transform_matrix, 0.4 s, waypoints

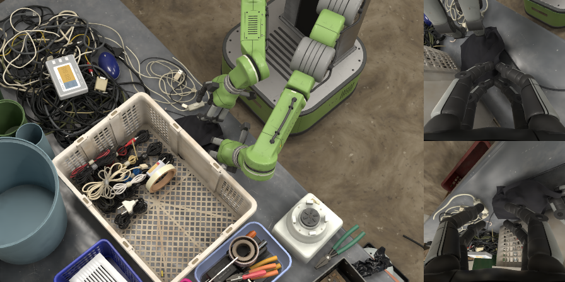R 565 140 54, 38 -30 -88, 62 78 0, 35, tips 18 -25 147, 18 25 147, -18 25 147, -18 -25 147. L 617 252 34, -1 -63 -78, -59 63 -50, 0, tips 18 8 148, 18 -7 148, -18 -5 149, -18 5 149. Camera 1145 805 1795, -28 -30 -91, -75 66 1
right matrix: -0.688 0.620 0.376 0.565 0.545 0.785 -0.297 0.140 -0.479 0.001 -0.878 0.054; gripper: 0.035; thumb: 0.018 -0.025 0.147; index: 0.018 0.025 0.147; middle: -0.018 0.025 0.147; ring: -0.018 -0.025 0.147
left matrix: -0.804 -0.595 -0.014 0.617 -0.455 0.629 -0.630 0.252 0.383 -0.500 -0.776 0.034; gripper: 0.000; thumb: 0.018 0.008 0.148; index: 0.018 -0.007 0.148; middle: -0.018 -0.005 0.149; ring: -0.018 0.005 0.149

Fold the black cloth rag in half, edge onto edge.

right matrix: -0.677 0.640 0.364 0.566 0.574 0.769 -0.283 0.140 -0.461 0.017 -0.887 0.055; gripper: 0.030; thumb: 0.018 -0.021 0.147; index: 0.018 0.021 0.147; middle: -0.018 0.021 0.147; ring: -0.018 -0.021 0.147
left matrix: -0.797 -0.604 -0.011 0.617 -0.463 0.623 -0.630 0.251 0.387 -0.497 -0.776 0.035; thumb: 0.018 -0.005 0.143; index: 0.018 0.009 0.140; middle: -0.018 0.011 0.141; ring: -0.018 -0.011 0.141
